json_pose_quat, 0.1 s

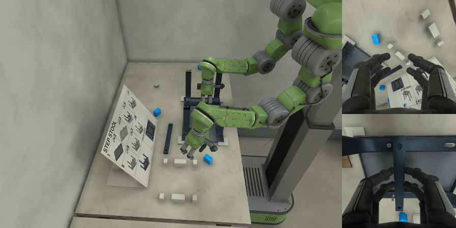R 412 -76 934, 0 0 -100, -3 100 0, 17, tips 19 -16 147, 18 18 146, -18 17 146, -18 -16 146. L 473 328 1031, 13 -12 -98, 67 74 0, 37, tips 18 27 146, 18 -27 146, -18 -27 146, -18 27 146. Base. Camera 477 947 1874, 9 -70 -71, -99 -9 -4
{"right": {"position": [0.412, -0.076, 0.934], "rotation": [0.000, 0.017, -1.000, 0.002], "gripper": 0.017, "thumb": [0.019, -0.016, 0.147], "index": [0.018, 0.018, 0.146], "middle": [-0.018, 0.017, 0.146], "ring": [-0.018, -0.016, 0.146]}, "left": {"position": [0.473, 0.328, 1.031], "rotation": [0.083, 0.358, 0.929, -0.033], "gripper": 0.037, "thumb": [0.018, 0.027, 0.146], "index": [0.018, -0.027, 0.146], "middle": [-0.018, -0.027, 0.146], "ring": [-0.018, 0.027, 0.146]}, "base": [0.000, 0.000, 0.000]}

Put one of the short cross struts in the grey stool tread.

{"right": {"position": [0.412, -0.079, 0.933], "gripper": 0.003, "thumb": [0.019, 0.008, 0.135], "index": [0.018, -0.015, 0.129], "middle": [-0.018, -0.015, 0.129], "ring": [-0.018, 0.014, 0.130]}, "left": {"position": [0.472, 0.328, 1.031], "gripper": 0.038, "ring": [-0.018, 0.026, 0.146]}}
